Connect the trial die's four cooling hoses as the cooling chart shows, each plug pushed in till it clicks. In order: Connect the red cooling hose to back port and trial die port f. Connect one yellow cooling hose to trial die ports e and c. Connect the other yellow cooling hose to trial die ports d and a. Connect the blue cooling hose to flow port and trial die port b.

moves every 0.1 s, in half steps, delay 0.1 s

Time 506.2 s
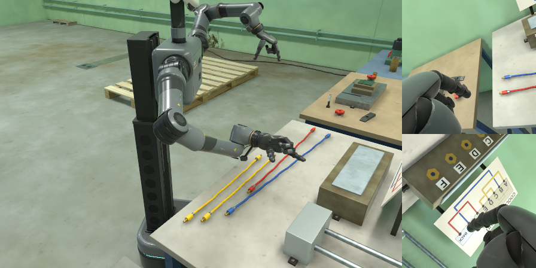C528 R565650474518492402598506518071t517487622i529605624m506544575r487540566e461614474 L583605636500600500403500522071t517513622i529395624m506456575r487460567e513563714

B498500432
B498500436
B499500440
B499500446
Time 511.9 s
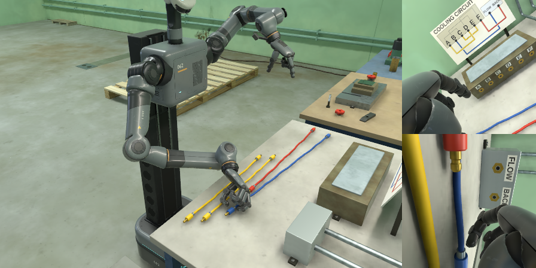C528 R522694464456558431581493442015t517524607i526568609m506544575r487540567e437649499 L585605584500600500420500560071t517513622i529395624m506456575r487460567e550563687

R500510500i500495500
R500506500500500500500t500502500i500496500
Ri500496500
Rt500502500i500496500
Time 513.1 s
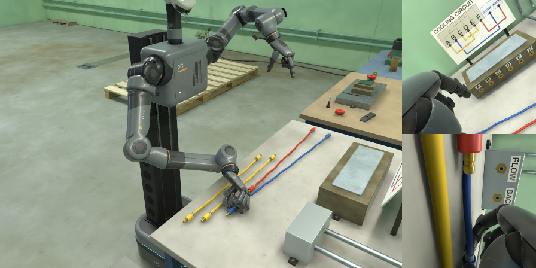C528 R522696464456558431581492442004t515532607i525560608m506544572r487540564e437649500 L585605584500600500420500560071t517513622i529395624m506456575r487460567e550563687

R494496485m500500497r500500497
R487492464502504501500m500500497r500500497
R485490445500508500500t507520489i499481487m500500497r500500497
R485492429500512500500t507516492i499485490m500500497
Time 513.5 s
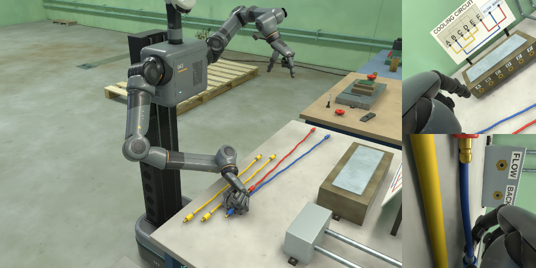C528 R520695458455558433580493440003t514532608i525559610m506544569r487540561e436648498 L585605584500600500420500560071t517513622i529395624m506456575r487460567e550563687

R482496422501514498500t506511494i499489492m500500497r500501497
R482504429501512498500i499489493m500500497
R484510444502508501500t505514493i499487491m500500497r500501498
R486508463t505516492i499485490m500501498r500501499e500490490
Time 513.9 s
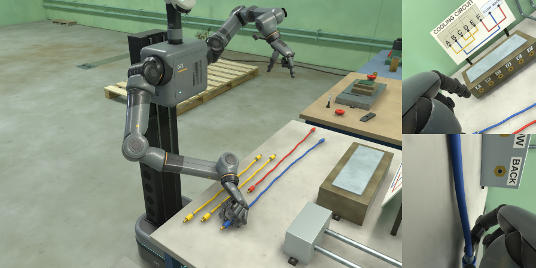C528 R516695443449559437574493433004t516531608i525559609m506544565r487541558e436646496 L585605584500600500420500560071t517513622i529395624m506456575r487460567e550562687

R491508483m500501498r500501499e495492493
R494506495t504514493i499488492r500501499e497498498
R496506499500500500500i499487492r500501499
Rt505517492i499485491
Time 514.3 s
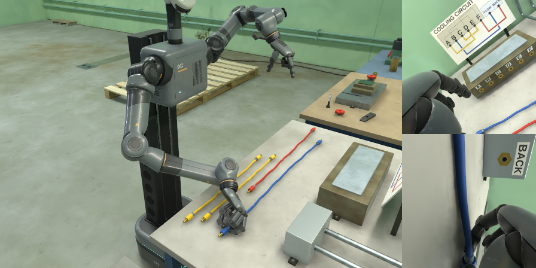C528 R514695440448559438573493432004t516531608i525559609m506545563r486542556e436645495 L585605585500600500420500560071t517513622i529395624m506456575r487460567e550563687

Rt506519490i499484489
Rt506522488i499481487
Rt506523487i498480486 L498502493498500503500
L492506484491498508500
L482510471483494515500
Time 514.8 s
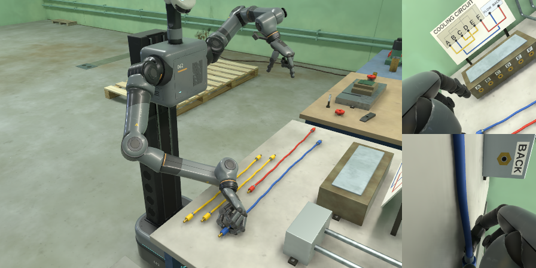C528 R514695440449559438573492432004t515531608i525559609m506545563r486543556e436645495 L585605584498600498420500560071t517513622i529395624m506456575r487460567e550563687

L474512456475490526500
L466512443466486537500
L463508435457480548500
L460502428451474558500
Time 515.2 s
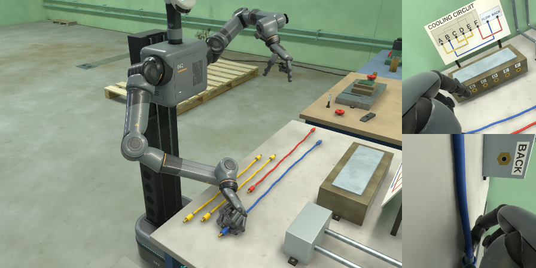C528 R514695439448559438573492432004t515531608i525558609m506545563r486543556e436645495 L578607573478594475415494553071t517513622i529395624m506456575r487460567e554566685

L463492425447468570500e521526496
L473480428443460582500e520536498
L494470434441450594500e517542501
L519462447439442602500e512546504
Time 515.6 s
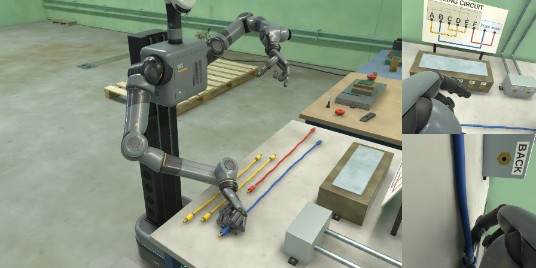C528 R514695439448559438573492432004t515531608i525559609m506545563r486543556e436645495 L570603556447553433415463538071t517513622i529395624m506456575r487460567e559574685

L548462462440436611500e509554507
L582470483441432616500e504556511
L612488510440428621500e496556515
L634514540442422622500e489558520
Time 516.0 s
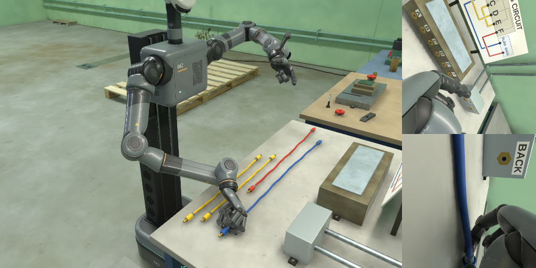C528 R514695439448559438573492432004t515531608i525559609m506545563r486543556e436645495 L584593548477477405452418532071t517513622i529395624m506456575r487460567e560586687

L643544570443420621500e480558522
Rt508523487 L642572597442418615500e473552527
L629598620444414606500e469544526
L608618637447414596500e465544525
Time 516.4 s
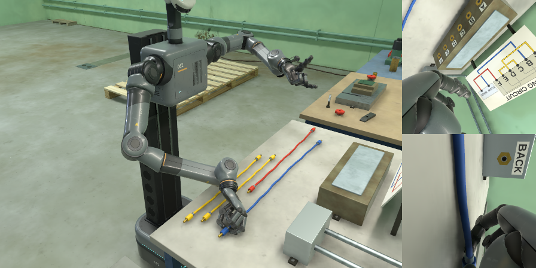C528 R514695439448559438573492432004t516531608i525559609m506545563r486543556e436645495 L618604567563458435504418557071t517513622i529395624m506456575r487460567e554597692

L582626647450416585500e460534527
L556628652456418575500e459528526
L530620646462422564500e461520523
L509606630467430551500e464516520
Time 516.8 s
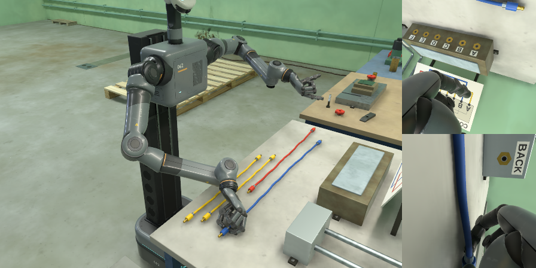C528 R514695439448559438573492432004t516531608i525559609m506545563r486543556e436645495 L635632601600499497502449586071t517513622i529395624m506456575r487460567e545604698

L497590613475438539500e469512516
L491572592482450529500e474508513
L488550567488464521500e484502508
L491530541493476512500e491500505
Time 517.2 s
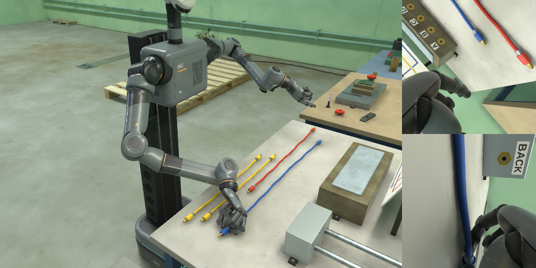C528 R514695439448559438573492432004t516531608i525559609m506545563r486543556e436645495 L634652625589528535477462590071t517513622i529395624m506456575r487460567e539606701

L495514516e496502502
hold
L501498498502500501500
hold
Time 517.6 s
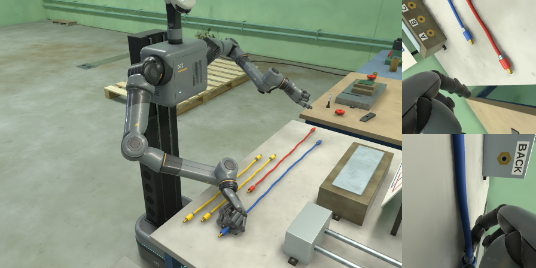C528 R514695439448559438573492432004t516531608i525559609m506545563r486543556e436645495 L633655629585532541472463589071t517513622i529395624m506456575r487460567e539606702

R500500500500500500500
hold
hold
hold
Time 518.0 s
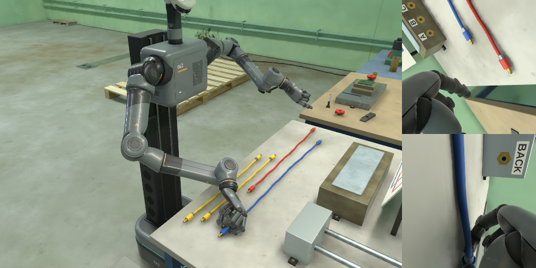C528 R514695439448559438573492432004t516531608i525559609m506545563r486543556e436645495 L633654629585533541472463588071t517513622i529395624m506456575r487460567e539605702

hold
R500502500t504512494i499489493
Rt500499500i500499500
Ri500501500
Rt500498500i500502500
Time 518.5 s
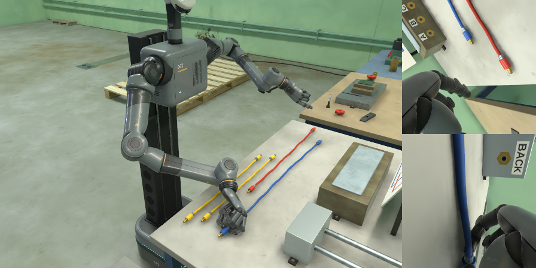C528 R514695439448559438573492432005t516530608i525559609m506545563r486543556e436645495 L633654629585533541472463589071t517513622i529395624m506456575r487460567e539605702

Rt500498500i500503500
Rt500497500i500504500
Rt501492499i501511500m500499504r500499504
Rt501494499i501512500m500498507r500497506
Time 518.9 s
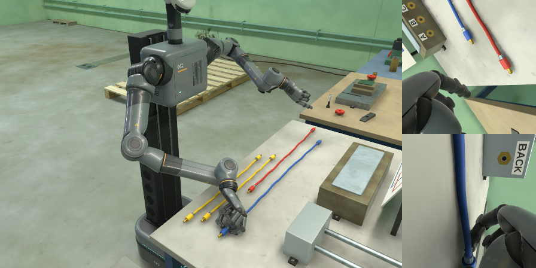C528 R514695439448559438573492432011t516526608i525563608m506545563r486543557e436645495 L633654629585533541472463589071t517513622i529395624m506456575r487460567e539605702

Rt501497499i501511500m500498508r500498507
Ri501507501m500499507r500499506
Rm500501505r500500505
R498504499m500501504
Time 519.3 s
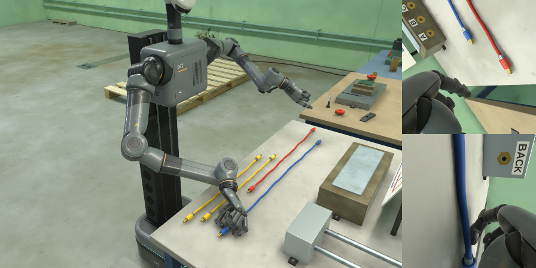C528 R514695439449559438573492432018t517523607i526573608m506543573r487540565e436645495 L633654629585533541472463589071t517513622i529395624m506456575r487460567e539605702

Ri500501501
Ri500500501
R498500499i500499501
R498492499
R500480503i500498501 L501502498497498500500t500495502i499510502
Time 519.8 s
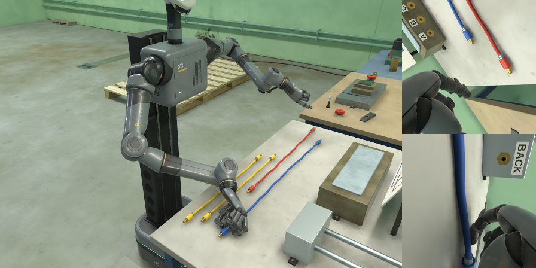C528 R514695440449559438573492432018t517523607i526572609m506544575r487540566e435645495 L633655629585533541472463588071t517513622i529395624m506456575r487460567e539606702

R506466515502498501500i500497500 L501506496493496499500t500489502i499516500
R516458531500494500500 L503514492488494498500i499515498
R526454548499492502500 L507524488481492498500t500490501i499512493
R535456566499490502500 L512532482476488499500t500491496i499511486
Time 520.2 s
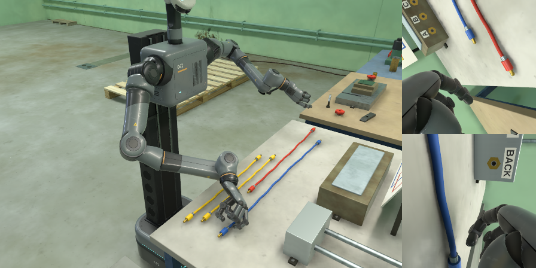C528 R517688444450559436575493435017t517523607i526570609m506544575r487540566e435644494 L634657628584535541469469590053t517503624i527411623m506456575r487460567e538612700

R542458576499486502500e519504502 L515538478471486498500t500490492i499511487
R543464578499484502500e523504503 L515538478470486496500t500489487i499510491
R540470575499486502500e528508507 L512536479471488498500t500489486i499510497
R535478566500488500500 L509530482477488497500t500489490i500504499
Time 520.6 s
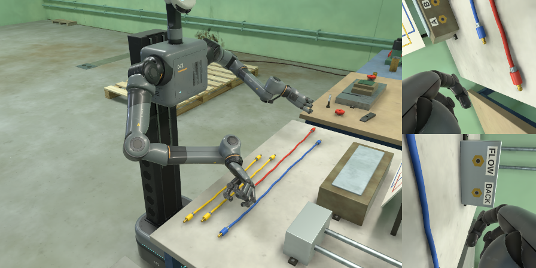C528 R526679460457558431582493443017t517524607i526569609m506544575r487540566e440646496 L637665624580543542458489590033t517490615i527425609m506456575r487460567e536629694

R527486552500490500500 L507524485483490499500t500489495i500504500
R522496540500492500500 L506520487489492501500t500499500i500503499r500500499
R518504532 L506516489494492501500t501492499i499512496m500500498r500500497
R515508530500496500500 L505514491496492502500t500498500i500501500m500500501r500500499
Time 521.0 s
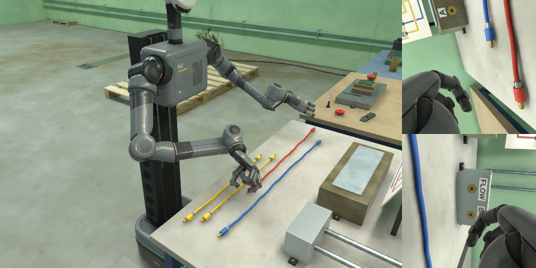C528 R532677471462558428586493449017t517524607i526569609m506544575r487540566e444648498 L639671620577547543452500587020t517480608i526431609m506456575r487460567e535637689

R514508527499494502500 L505512494496494502500t500497499m500500501r500500501
R516506528500494500500 L505512494496494502500m500500501
R513506528500494500500 L505512491494494501500
R513508528500494500500 L505514491494494501500
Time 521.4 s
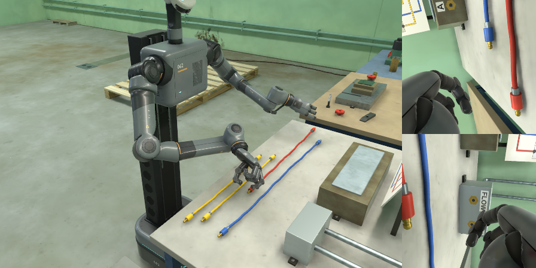C528 R536678478465558426588493453017t517524607i526569609m506544575r487540566e447649500 L640673619574550545447502585017t518477607i526431609m506456575r487460567e535641685

R514508527500496500500 L505514491496492502500
R516508528500496500500e518502504 L503514492496492502500
R516508528500494500500 L503512492496494502500
R514506527500494500500 L505512491496494502500
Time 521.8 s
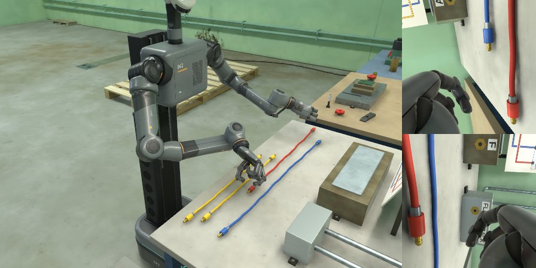C528 R539680484468557425590493456017t517524607i526569609m506544575r487540566e450650501 L641677617571552547442504582017t518477607i526431609m506456575r487460567e536644681

R513506528500494500500 L505514491496494502500
R515506530500494500500 L506512492496494502500
R516508528500494500500 L505512494495492503500
R516508525500496500500 L503512492495492503500
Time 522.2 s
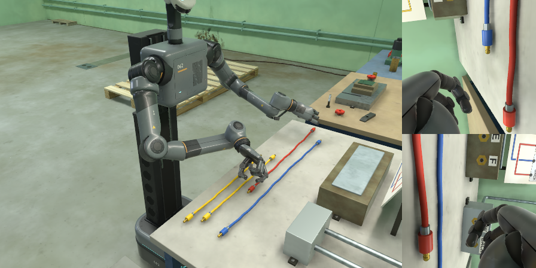C528 R543682490471557423591493460017t517524607i526569609m506544575r487540566e453652504 L642680615568555549438506578017t518477607i526431609m506456575r487460567e537647677

R511506524500496500500 L503512492496494502500
R509504520500496500500 L504510495497496500500
R507502513 L502506497497498500500
R505502507500498500500
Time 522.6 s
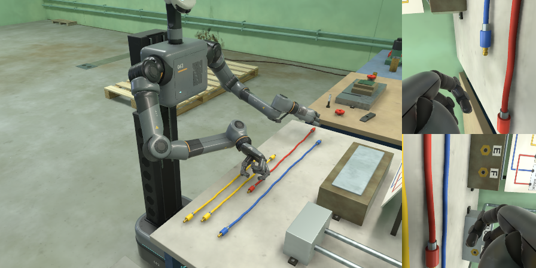C528 R545683495473557422593493463017t517524607i526569609m506544575r487540566e455653506 L643682614565557550435507576017t518477607i526431609m506456575r487460567e537649675

L501500498500498500500
hold
L498500499
hold
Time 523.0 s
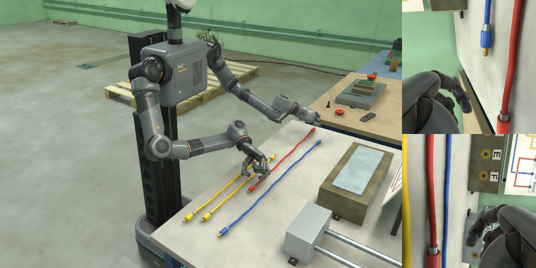C528 R546683495473557422593493463017t517524607i526569609m506544575r487540566e455653506 L643682614564558551434507575017t518477607i526431609m506456575r487460567e537649674

hold
R498510499498500499500 L503510502
R497522498 L505522504500502500500
R495534496 L506534502
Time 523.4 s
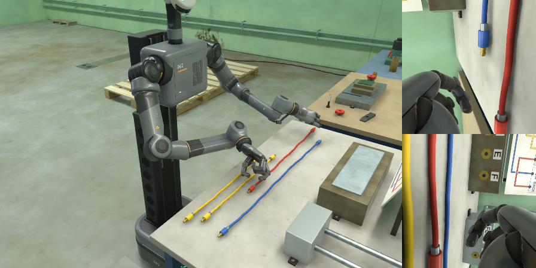C528 R546686495474557422593492463017t517524607i526569609m506544575r487540566e455653506 L643685614564558550435507575017t517477607i526431609m506456575r487460567e537650674

R497542495500502500500 L505540504
R500540497 L503538502498500499500
R500532500t501501501i500497500 L502532501t500498500i500503500
R499524502t500503501i499495500 L500524500t500496500i500505500
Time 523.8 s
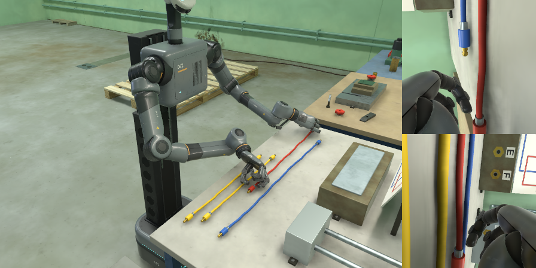C528 R545694494473556422592492462016t517524607i526569609m506544575r487540566e454654508 L644693615565558550435508575017t517477607i526432609m506456575r487460567e536652672

R497518500i499495500 L498518499t500496500e502500497
R498510499t500504500i500495500 L500510500t500496500i500505500
Ri500495500 L500506500i500505500
R500506497t501504500i499495500 Lt500498500
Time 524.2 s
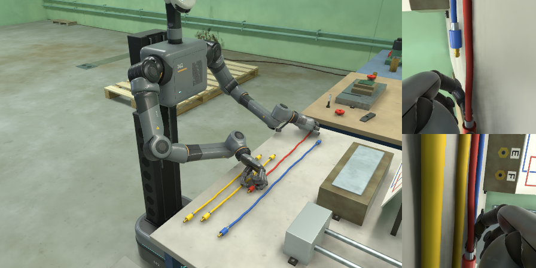C528 R545696495473557422592492462011t516526608i525563609m506544575r487540566e454654508 L644695615565558550435509575009t518472607i525437609m506456575r487460567e536652671

Ri499495500 Lt500498500i500505500
Rt501504500i499495500 Lt500497500i500505500
Rt502500499i500495500 Lt500497500
Rt502508496i499492496m500500499r500500499 Lt500501500i500500501
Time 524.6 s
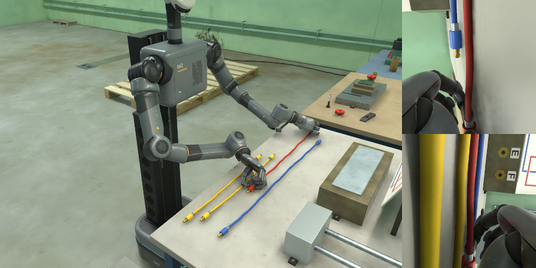C528 R545696494473557422592492463006t516528609i525558609m506544575r487540566e454654508 L644695614565558550435509575005t517470608i525441609m506456575r487460567e536652671

Rt504517492i499485491m500500497r500500497 Lt501493497i500507496m500500499r500500498
Rt505524488i499480485 Lt502485493i499514491m500500497r500500497
Rm500500497r500500497 Lt503478489i498519486
Rt506524488m500500497r500500497 Lm500500497r500500497
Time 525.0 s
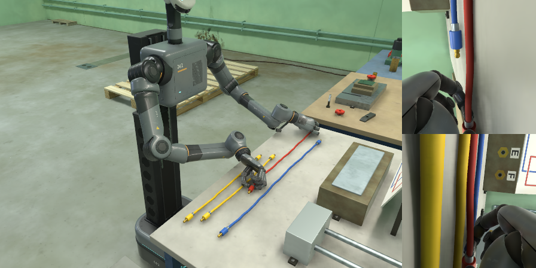C528 R545696494473557422592492462005t514529608i525557609m506544572r487540563e454655508 L644695614565558550435509575005t516470608i525441609m506456573r487460564e536652671

Ri498479486m500500497 Lt504477488i498521486m500500497r500500497
R500502500t507526485i498477483m500500497r500500497 L500504503t506475486i498523484m500500497
R500498500m500500497r500500497 L499498502i498523483m500500497r500500497
R499488494499498502500t507526484i498477481m500500497e498492486 L497490495502502501500t508475485m500500497r500500497
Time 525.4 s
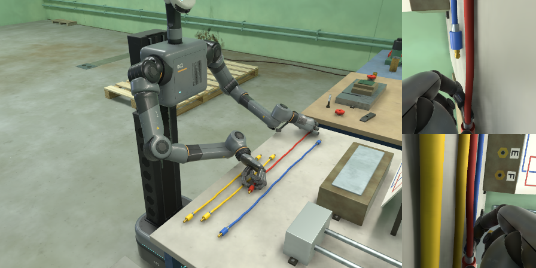C528 R545696495473557422592492463004t513530608i525557610m506544568r487541560e455655508 L644695614565558550435508575003t513468607i525442609m506456569r487460561e536652671

R497478485499494502500m500500497r500501497 L495478483501506498500i498523482m500500497
R495470471500488500500 L492470465501514498500m500500497r500499497
R493468451498480499500m500500497 L486466443500522500500
R493470435498474499500t510525485m500501498r500501499 L483466425498528499500t510476486i498524481m500500497
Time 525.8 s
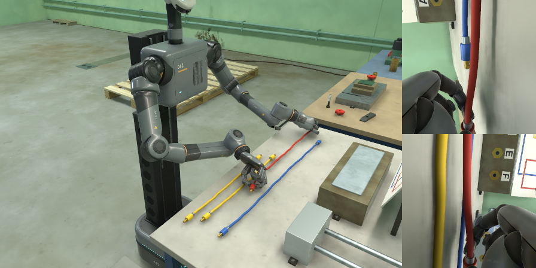C528 R545690488480556419595492471003t511531608i525557610m506544565r487541557e450650501 L642689607570557543443508581002t512468607i525442610m506456566r487459558e538650672

R493474425500472500500 L481472414500532497500
R494476427500470500500 L480476410501532498500m500499498r500499499
R496478431498470499500 L476478407500534500500
R498480435498470499500t506516493i499484490r500501500e454442458 L474482408498534499500e530490485
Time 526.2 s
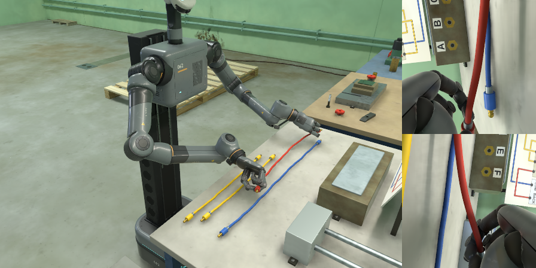C528 R544684473498555417599492493000t514543601i524546603m506545563r486542556e438640490 L638683586579556525464508593003t513468608i525442610m506455563r487458557e543649670

R500482439498470499500e460442463 L472484406498532499500e531492481
R500486442498472499500 L469484407498530499500e530494475
R502488446498472499500t508518491i499483487 L468486408498530499500t511476485r500499500
R504488450498472499500t508519489i499483486 L467490410498530499500
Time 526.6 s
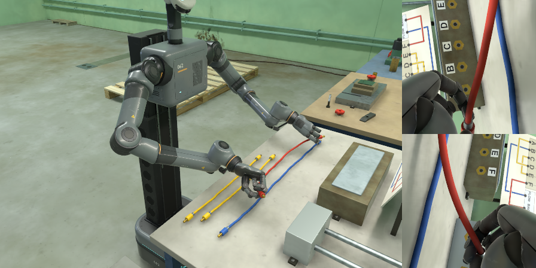C528 R545681460517554417599491514000t513544603i524543604m506545563r486543556e430629484 L631680565583555506486509599003t513468608i525442610m506455563r486458556e549648664

R503490454500474500500t508519489 L465490409498530499500
R505492458500474500500 L462492409500530500500
R508494461498474499500 L461494411501528498500
R507496462500474497500t508516491i499487490 L461496411500528497500
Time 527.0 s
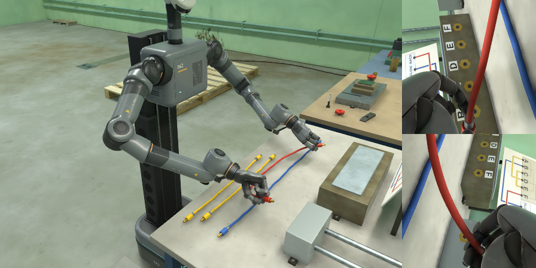C528 R547679451533553422594491534000t513546603i524541603m506545564r486543556e427624482 L623679544584554488508509599004t515468608i525441610m506455563r486457556e555647656

R506498467500474500500t508517489i499486488 L458498411498528499500
R508500471500476500500t508515490i499488489m500500499 L457500412500528500500
R508500473498476499500 L456502414500526500500
R507504475498476499500t508516490 L456502414500526500500
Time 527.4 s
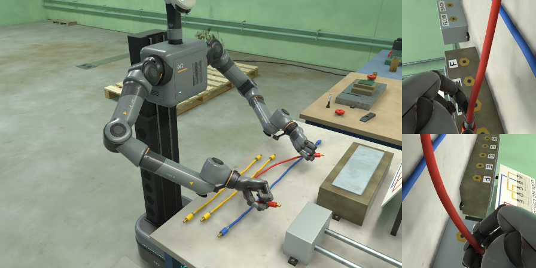C528 R549678444547552429586491551000t513547604i523541603m506545563r486543556e426631486 L614679524580553472528509596004t515468608i525442610m506455563r486457556e559646645

R506504477500478500500t508518488i499486487 L453502414500526500500
R506504479500478500500 L452504416500526500500
R509502482498476499500t508516490i499487489 L449504416500526500500
R510502485498478499500t507512493i499491493r500500499 L452502422498524499500
